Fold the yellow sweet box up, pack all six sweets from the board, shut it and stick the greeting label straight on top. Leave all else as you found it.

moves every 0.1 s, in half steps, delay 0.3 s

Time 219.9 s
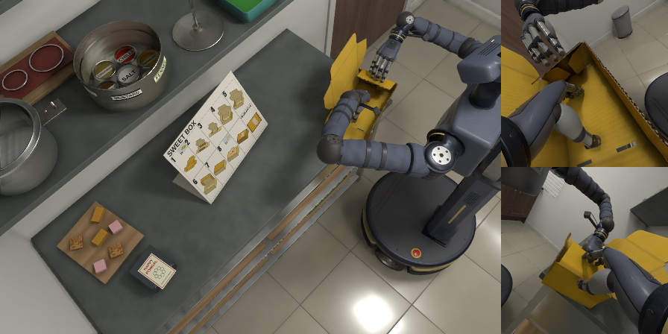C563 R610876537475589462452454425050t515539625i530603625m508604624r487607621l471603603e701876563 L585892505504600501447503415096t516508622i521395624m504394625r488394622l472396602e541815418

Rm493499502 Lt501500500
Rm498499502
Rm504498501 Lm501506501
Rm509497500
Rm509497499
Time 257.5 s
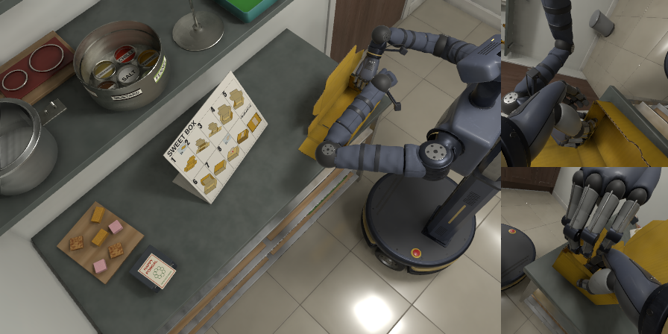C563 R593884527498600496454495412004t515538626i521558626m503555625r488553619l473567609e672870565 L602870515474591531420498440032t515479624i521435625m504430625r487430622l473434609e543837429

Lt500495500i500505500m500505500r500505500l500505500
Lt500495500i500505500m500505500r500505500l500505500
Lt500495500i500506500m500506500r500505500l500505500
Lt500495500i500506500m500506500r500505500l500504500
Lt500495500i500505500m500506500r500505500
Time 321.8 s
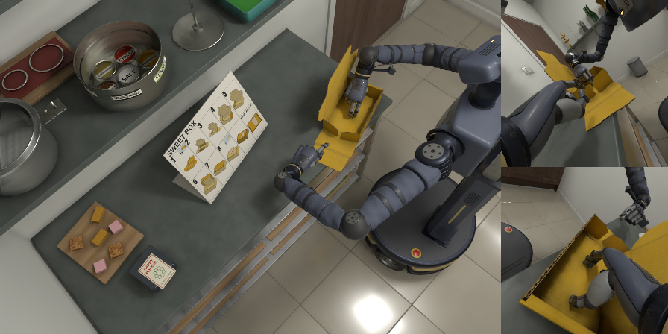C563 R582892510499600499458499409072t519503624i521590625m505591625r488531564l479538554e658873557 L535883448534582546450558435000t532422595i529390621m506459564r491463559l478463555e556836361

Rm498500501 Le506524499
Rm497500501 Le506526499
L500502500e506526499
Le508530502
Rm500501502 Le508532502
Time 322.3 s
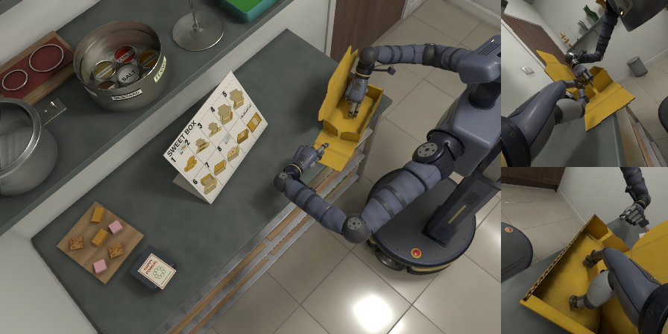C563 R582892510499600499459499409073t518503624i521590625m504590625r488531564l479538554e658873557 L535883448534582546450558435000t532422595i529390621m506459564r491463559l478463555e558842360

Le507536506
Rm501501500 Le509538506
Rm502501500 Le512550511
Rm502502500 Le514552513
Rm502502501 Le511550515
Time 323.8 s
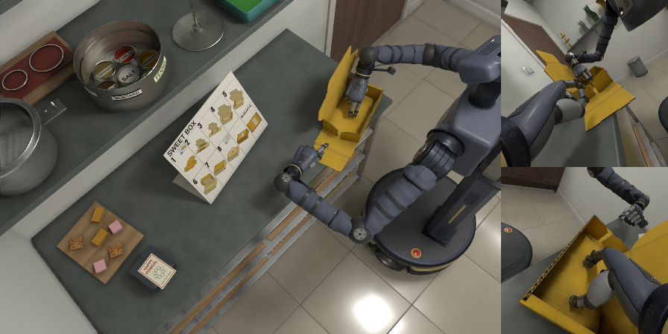C563 R582892510499600499459498409072t518503624i521590625m504590625r488531564l479538554e658873557 L535883448534582546450558435000t532422595i529390621m506459564r491463559l478463555e566871369

Rm501501501 Lt489522520m500499509r500500509l501500507
Ri499500501m501499501 Lt488528522i494506503m500499509r499500509l499500507
Rm503498502 Lt491525516i498506503m500498510r498499509l498500508
Rm503497503 Lt494515508i499503502m499497510r498498509l498499508
Lt497507504i500498500m499497510r499497510l498498508
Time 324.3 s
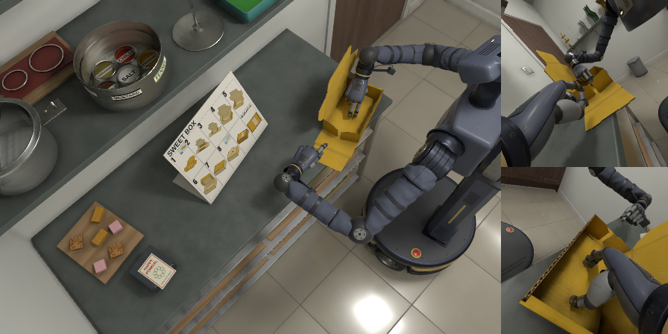C563 R582892510500600500459499409073t518503624i521591625m503592624r488531564l479538554e658873557 L535883448535582546450558435000t524435609i522395624m506460571r491463566l479463561e566871369

Ri500500499m500499500 Li500496499m500495510r500496510l498497508
Lm500495510r500495510l499496508
Rm498500499 Lt499502501m500494509r500494509l500495508
Lt499504502m500493509r500493509l500495507
Lt499505503m500492509r500493509l499494507
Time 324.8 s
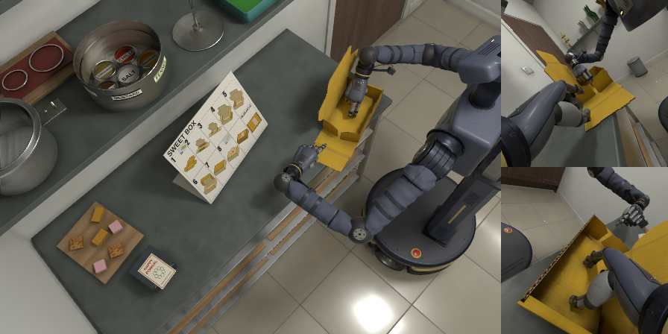C563 R581892510499600499459498409072t518503624i521590625m504591625r488531564l479538554e658873557 L535883448535582546450558435015t517455621i521395625m505455587r489460582l475461573e566871369

Rm500499501 Lt499504502m500491508r500492508l499493507
Ri501500501m501498502 Lm500490508r500491508l498493507
Rm501498503 L502502498500498498500m500489507r500490508l497493506
L508504490502492498500m500489507r500489507l497492506
Rm501500500 L518506475507486497500m499488506r500489506l498492505
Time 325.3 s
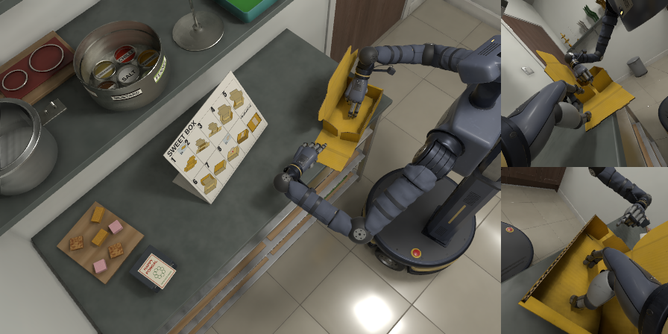C563 R582892510499600500459499409072t517504624i521591625m503591624r488531564l479538554e658873557 L535883448535582546450558435026t515460624i521396625m505443602r489448596l475451585e566871369

R503512503m500500499 L528508463511478494500m499487505r500488505l499494504
L536510457514472493500m500487504r500489505l500496503
Ri499500499 L538510455513472495500m500489504r500491504l500497503
Rm500499500 L538510457511472494500m500493503r500494504l501497503
Ri499499499m500498501 L540512457512472492500m500495503r500495503l501497503
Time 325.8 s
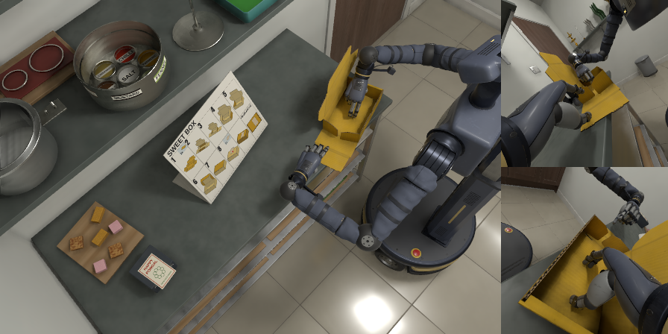C563 R582892510499600499459499409072t518504624i521591626m504591625r488531564l479538554e658873557 L539885442530578555461563433036t515461624i521396625m504423612r489430608l472440594e579873357

Rm500498502 L540514455514472493500m500495503r500496503l501497503
Ri500499500 L538518457516474493500m500496503r500496503l501497502e607528488
L537526461520476494500m500496503r500496503l502497502
Ri501501501m501500500 L537538469524480495500m500496503r500496503l502496502
L536546475526484495500m500495502r500495502l501497502
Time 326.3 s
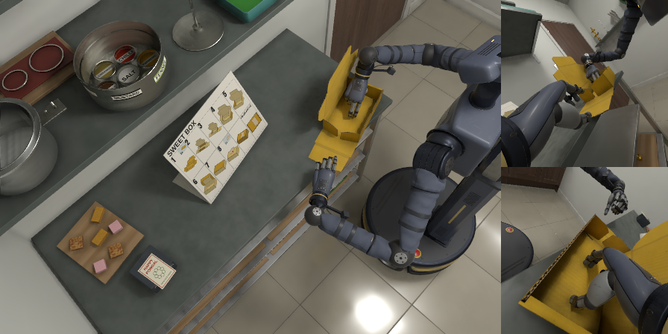C563 R582892510499600499459499409072t517504624i520590625m504591625r488531564l479538554e658873557 L549887430517568571482573434042t515461624i521396625m504411618r489420614l473435599e607880349

L534548476527484498500m500495502r500495502l500497502
Rm501499501 L531552480527486498500m500495502r500495502l500497502
Ri500499500 L522564490525490497500m500495502r500496502l500497502e537530539
Rm501498502 L512560501521494498500m500495502r499496502l500496502
Rm500499501 L505534503511498498500m500495501r499495502l500496502
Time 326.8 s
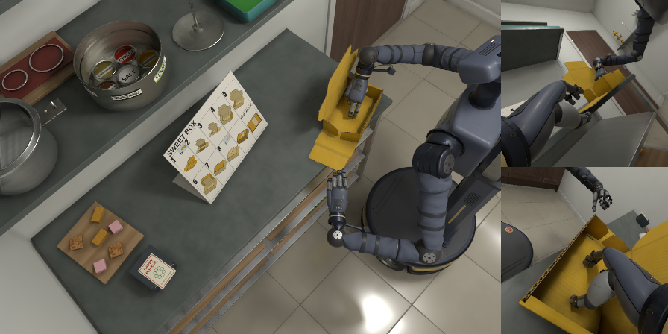C563 R582892510499600499459499409073t518504624i521591626m504591625r488531564l479538554e658873557 L559897423505549587496587451046t515461624i521396625m504404622r489413618l475430602e629890357

Lm500495501r500495501l500496501
Rm499500501 Lm500496501r500495501l500496501
Lr500495501l499496501
L500506502500500500500r500495501l499496501
Rm500499501 L500516502504500501500r500495500l499496501
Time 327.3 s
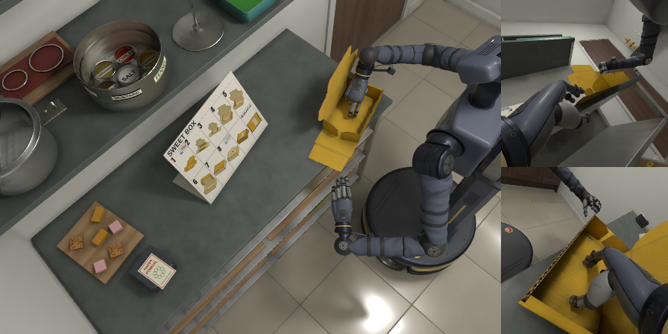C563 R582892510499600499459499409072t517504624i521590626m504591625r488531564l479538554e658873557 L561906422502538592499592462050t515461624i521396625m504395625r488405621l475423605e631893362

L499528506508500500500r500494500l500496501
L500540510511500498500r500494500l500496500
L500544520510500500500l500496500
L497534534l500496500
L494518548l500497500
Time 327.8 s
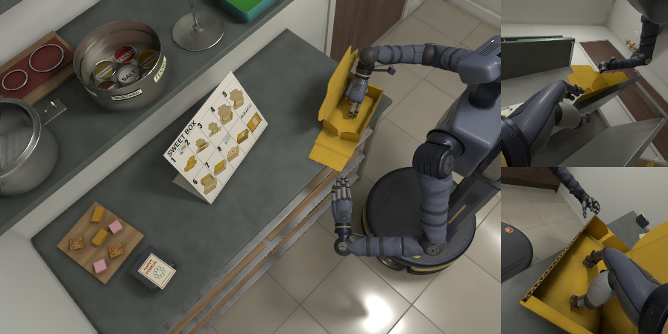C563 R582892510499600499459499409072t517504624i521590626m504591625r488531564l479538554e658873557 L561910423502534594499594466051t515461624i521396625m504394625r488395622l474416607e630896366

L495508554l499497500e494510517
L497502551500500500500l499496500
L498500538
L498500526l500496499
L499500514l500496499
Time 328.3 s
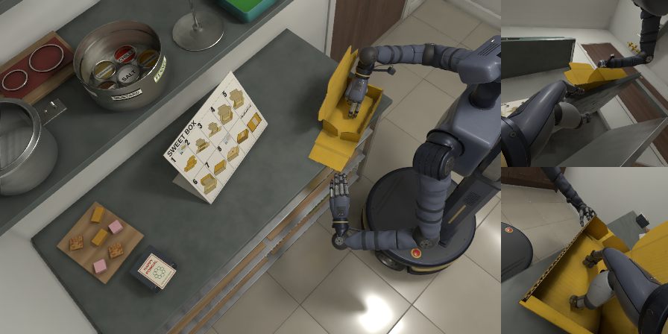C563 R582892510499600499459499409072t517504624i521590626m504591625r488531564l479538554e658873557 L561916434502531595499595469051t515461624i521396625m504394625r488393622l473411607e628900372

Ll500496499
Ll499497499
Ll499497499
hold
hold
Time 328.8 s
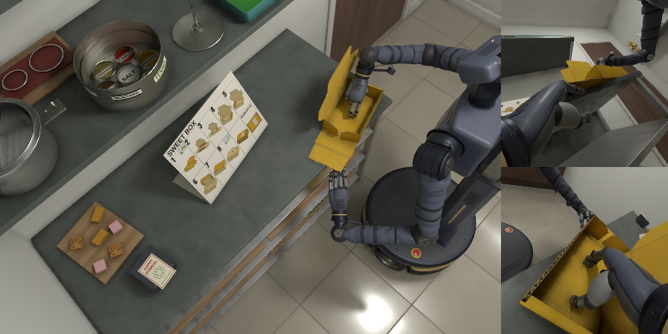C563 R582892510499600499459499409072t517504624i521590626m504591625r488531564l479538554e658873557 L561916439502531595499595469051t515461624i521396625m504394625r488393622l471401605e628901374

Ll500498499
hold
L500502500
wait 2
L498490500498502500500
L498480500
L496468499498502500500
L496460499496504499500
L496456501496504501500
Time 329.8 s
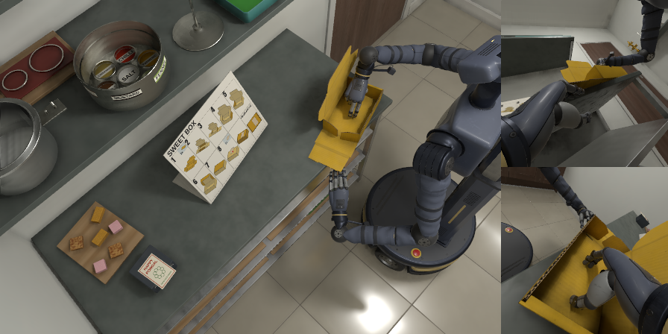C563 R582892510499600499459499409072t517504624i521590626m504591625r488531564l479538554e658873557 L561915439503531595499595469051t515461624i521396625m504394625r488393622l471400604e628900373

L496456501496504501500m499499500
L495456505496506499500m499499499e486488479
L494456509494508499500m499498499
L493456513494508501500m499497499
L493456513494510501500m500495499
